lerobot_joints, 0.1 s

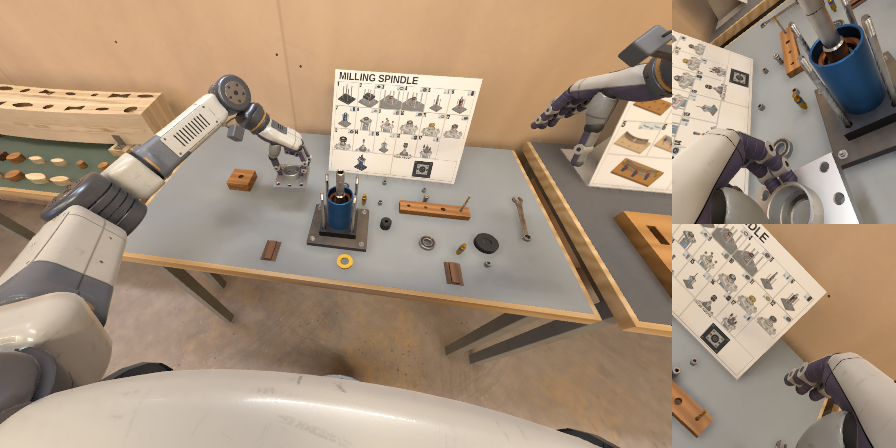R joints 67 57 -31 101 68 -96 19, 570 -346 293, 0 0 -100, 99 17 0, 96, tips 15 -12 123, 21 106 124, 4 106 125, -13 107 122, -28 104 102. L joints 68 39 -57 73 96 -78 -50, 627 199 115, 0 0 -100, -23 97 0, 42, tips 16 -16 125, 25 -73 125, 7 -73 126, -10 -43 56, -22 -42 51. Torso joints 604. Camera 125 10 548, 61 8 -79, 13 -99 0
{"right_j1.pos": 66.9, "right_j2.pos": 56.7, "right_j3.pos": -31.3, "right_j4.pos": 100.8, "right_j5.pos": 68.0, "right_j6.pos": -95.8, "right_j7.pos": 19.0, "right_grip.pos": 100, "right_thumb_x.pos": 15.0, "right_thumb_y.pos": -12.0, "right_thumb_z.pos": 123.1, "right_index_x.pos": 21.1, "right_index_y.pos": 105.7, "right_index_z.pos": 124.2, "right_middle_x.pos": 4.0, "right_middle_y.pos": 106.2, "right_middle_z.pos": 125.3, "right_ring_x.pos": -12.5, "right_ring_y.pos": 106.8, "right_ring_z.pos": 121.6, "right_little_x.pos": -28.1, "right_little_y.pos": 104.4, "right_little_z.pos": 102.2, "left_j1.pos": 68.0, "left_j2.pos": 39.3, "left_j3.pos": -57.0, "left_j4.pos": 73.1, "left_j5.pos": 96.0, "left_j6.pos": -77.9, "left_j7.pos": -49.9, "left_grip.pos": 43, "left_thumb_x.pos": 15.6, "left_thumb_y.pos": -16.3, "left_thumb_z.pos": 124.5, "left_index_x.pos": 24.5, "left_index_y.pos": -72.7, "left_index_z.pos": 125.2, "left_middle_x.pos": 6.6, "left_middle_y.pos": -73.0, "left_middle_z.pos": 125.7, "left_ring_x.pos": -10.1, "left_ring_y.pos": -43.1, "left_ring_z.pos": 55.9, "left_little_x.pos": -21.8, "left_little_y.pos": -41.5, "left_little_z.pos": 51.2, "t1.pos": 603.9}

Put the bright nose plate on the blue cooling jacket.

{"right_j1.pos": 66.9, "right_j2.pos": 56.8, "right_j3.pos": -31.2, "right_j4.pos": 100.9, "right_j5.pos": 68.1, "right_j6.pos": -95.8, "right_j7.pos": 19.0, "right_grip.pos": 100, "right_thumb_x.pos": 14.9, "right_thumb_y.pos": -11.9, "right_thumb_z.pos": 123.1, "right_index_x.pos": 21.1, "right_index_y.pos": 105.6, "right_index_z.pos": 124.3, "right_middle_x.pos": 3.9, "right_middle_y.pos": 106.2, "right_middle_z.pos": 125.3, "right_ring_x.pos": -12.6, "right_ring_y.pos": 106.7, "right_ring_z.pos": 121.6, "right_little_x.pos": -28.1, "right_little_y.pos": 104.3, "right_little_z.pos": 102.2, "left_j1.pos": 69.2, "left_j2.pos": 42.1, "left_j3.pos": -56.7, "left_j4.pos": 80.7, "left_j5.pos": 92.0, "left_j6.pos": -74.9, "left_j7.pos": -35.5, "left_grip.pos": 28, "left_thumb_x.pos": 18.6, "left_thumb_y.pos": -53.3, "left_thumb_z.pos": 113.4, "left_index_x.pos": 21.8, "left_index_y.pos": -55.6, "left_index_z.pos": 120.8, "left_middle_x.pos": 5.7, "left_middle_y.pos": -54.7, "left_middle_z.pos": 119.3, "left_ring_x.pos": -10.2, "left_ring_y.pos": -43.4, "left_ring_z.pos": 55.6, "left_little_x.pos": -21.4, "left_little_y.pos": -41.5, "left_little_z.pos": 51.2, "t1.pos": 604.2}
